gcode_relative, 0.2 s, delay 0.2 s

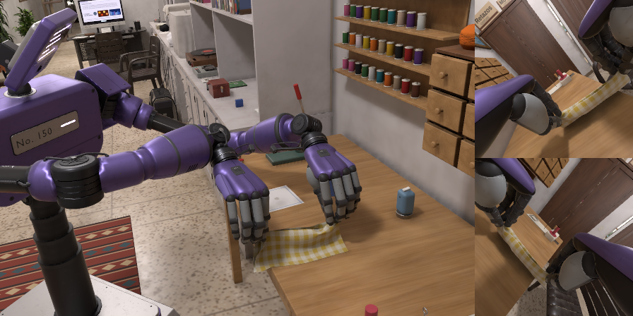R 879 124 98, 20 -22 -96, 83 -48 28, 0, tips 26 67 218, 37 91 221, 7 91 218, -22 88 213, -48 91 191. L 1056 300 99, 29 -27 -92, -61 69 -39, 0, tips 24 -65 217, 36 -89 220, 8 -89 218, -22 -88 213, -48 -92 191. Camera 1422 -812 860, -48 77 -42, 86 50 -9

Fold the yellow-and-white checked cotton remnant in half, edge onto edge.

T1 G91 G1 X-17.0 Y17.1 Z-16.1 A-1.4 B-1.4 C0.0 S0.0
T2 G91 G1 X-16.9 Y17.4 Z-15.5 A-1.5 B-1.7 C0.1 S0.0
